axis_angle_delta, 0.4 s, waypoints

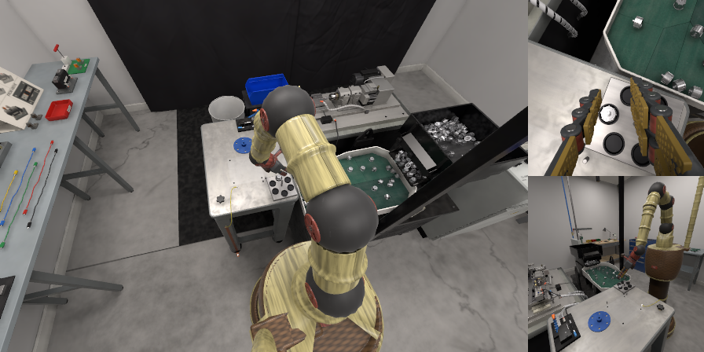R 589 -118 127, 18 -51 -84, -95 -32 -1, 36. Base. Camera 45 171 1036, 50 -17 -85, -32 -95 0

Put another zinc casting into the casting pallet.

position: -10.1 -12.7 -1.3; rotation: 0.14 0.17 -0.97 3.3; gripper: 4.0
base: 0.0 0.0 0.0
